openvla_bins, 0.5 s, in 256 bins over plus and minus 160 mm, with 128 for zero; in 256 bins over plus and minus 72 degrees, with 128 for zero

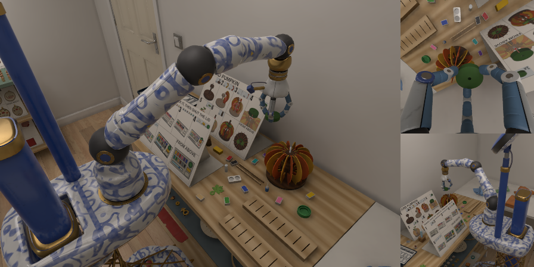R 265 -68 972, 6 80 60, 39 -57 72, 45, tips 0 -27 146, 28 17 146, -28 16 146. Base. Camera 821, -6 -80 -60

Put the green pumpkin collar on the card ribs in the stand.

177 157 107 128 128 128 54 128 127 129 128 129 128 128 128 128 128 128 128
